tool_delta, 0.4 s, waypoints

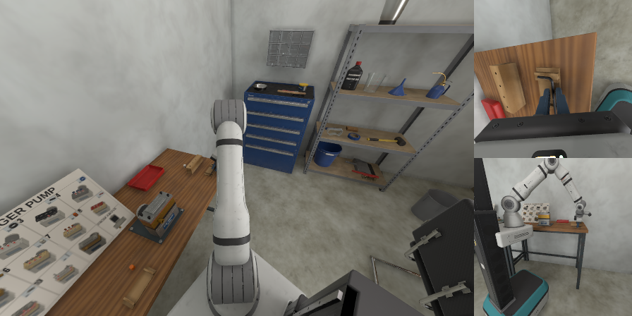R -136 672 700, -46 88 14, 83 48 -29, 11. Base. Head -51 40. Camera 1496, 0 64 76, 100 0 0

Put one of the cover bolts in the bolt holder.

R487489462498501503500 B500500500
